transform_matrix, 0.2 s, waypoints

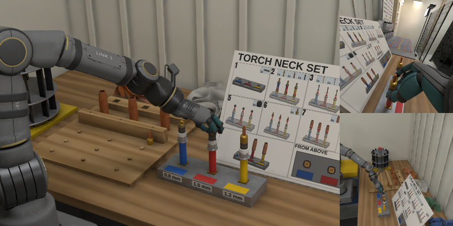R 452 -242 149, 54 -10 -84, -18 -98 0, 16, tips 11 18 104, 18 61 105, 4 31 89. Base. Camera -610 -789 792, 76 47 -45, 51 -86 -5
matrix: 0.823 -0.175 0.541 0.452 -0.146 -0.985 -0.097 -0.242 0.549 0.001 -0.836 0.149; gripper: 0.016; thumb: 0.011 0.018 0.104; index: 0.018 0.061 0.105; middle: 0.004 0.031 0.089
base: 0.000 0.000 0.000

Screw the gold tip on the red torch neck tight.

matrix: 0.823 -0.175 0.541 0.452 -0.146 -0.984 -0.097 -0.243 0.549 0.000 -0.836 0.149; gripper: 0.000; thumb: 0.014 0.040 0.102; index: 0.018 0.045 0.102; middle: 0.004 0.032 0.089
